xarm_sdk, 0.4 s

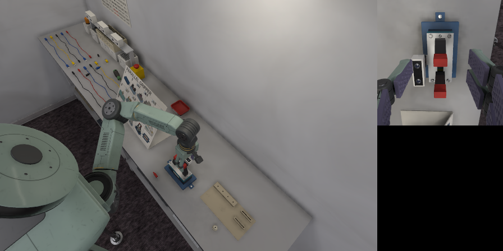R 576 -128 212, 0 0 -100, -99 13 0, 66. Base. Camera 235 -414 1094, 46 38 -81, 67 -74 3
arm.set_servo_cartesian([576.4, -127.9, 211.9, -180.0, -0.2, -97.6])
arm.set_gripper_position(468)
base.move(0.0, 0.0, 0.0)

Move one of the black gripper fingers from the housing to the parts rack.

arm.set_servo_cartesian([577.0, -124.9, 157.9, -180.0, -0.2, -97.6])
arm.set_gripper_position(241)
